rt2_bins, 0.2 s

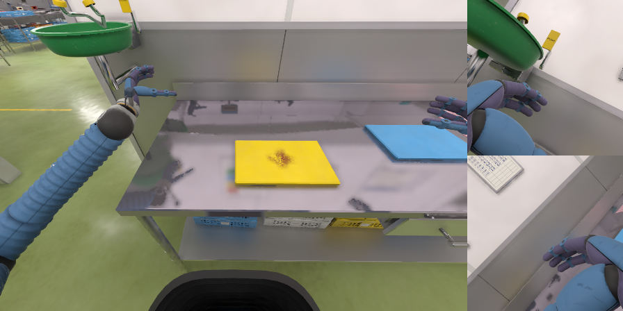R 513 -485 246, 74 67 3, 67 -74 2, 116, tips 15 -27 139, 23 111 142, 6 111 142, -11 112 137. L 762 265 225, 76 -65 -5, -61 -69 -39, 116, tips 15 27 139, 23 -111 142, 6 -111 142, -11 -112 137. Camera 134 0 453, 73 1 -69, 1 -100 0

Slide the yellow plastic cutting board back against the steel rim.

0 134 140 116 107 134 144 0 128 128 128 128 128 128 128 128 128 128 128 128 107 103 118 143 142 115 0 128 128 128 128 128 128 128 128 128 128 128 128
